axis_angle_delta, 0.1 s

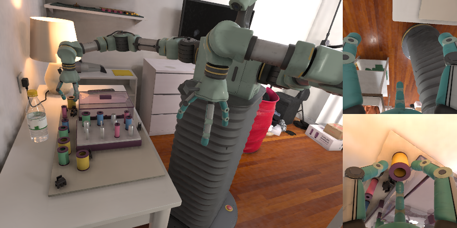R 386 -678 75, 0 0 -100, -85 53 0, 50, tips 0 -33 147, 28 16 147, -28 16 147. L 443 92 268, 0 0 -100, 0 -100 0, 142, tips 0 82 147, 71 -41 147, -71 -41 147. Base. Camera 950 280 553, -77 -46 -45, -56 81 14

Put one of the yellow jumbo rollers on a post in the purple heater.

right position: 0.0 -0.2 -0.5; rotation: -0.63 -0.69 -0.35 0.1; gripper: 5.0; thumb: 0.0 0.0 0.0; index: 0.0 0.0 0.0; middle: 0.0 0.0 0.0
left position: 0.0 0.0 0.0; rotation: -0.74 -0.67 0.04 0.1
